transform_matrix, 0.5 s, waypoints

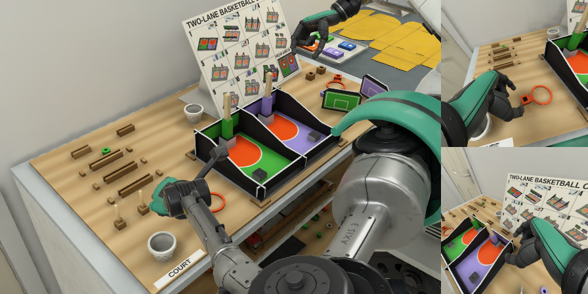R 502 -214 196, -22 60 -77, 94 34 0, 28, tips 15 17 124, 15 76 125, 6 44 74, -10 40 66, -22 40 59. L 384 323 58, 4 -43 -90, -100 -9 0, 28, tips 15 -17 124, 15 -77 125, 7 -44 74, -10 -40 66, -21 -39 60. Base. Camera -109 700 707, 57 -54 -62, -69 -72 0
right matrix: -0.266 0.939 -0.218 0.502 0.720 0.344 0.602 -0.214 0.640 0.003 -0.768 0.196; gripper: 0.028; thumb: 0.015 0.017 0.124; index: 0.015 0.076 0.125; middle: 0.006 0.044 0.074; ring: -0.010 0.040 0.066; little: -0.022 0.040 0.059
left matrix: 0.084 -0.996 0.038 0.384 -0.900 -0.092 -0.427 0.323 0.428 0.001 -0.904 0.058; gripper: 0.028; thumb: 0.015 -0.017 0.124; index: 0.015 -0.077 0.125; middle: 0.007 -0.044 0.074; ring: -0.010 -0.040 0.066; little: -0.021 -0.039 0.060
base: 0.000 0.000 0.000

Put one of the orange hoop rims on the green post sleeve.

right matrix: -0.266 0.939 -0.218 0.502 0.720 0.344 0.602 -0.214 0.641 0.003 -0.768 0.196; thumb: 0.016 0.017 0.124; middle: 0.006 0.043 0.075; ring: -0.010 0.041 0.065; little: -0.021 0.040 0.059
left matrix: 0.090 -0.995 0.050 0.388 -0.901 -0.103 -0.421 0.305 0.424 -0.007 -0.906 0.022
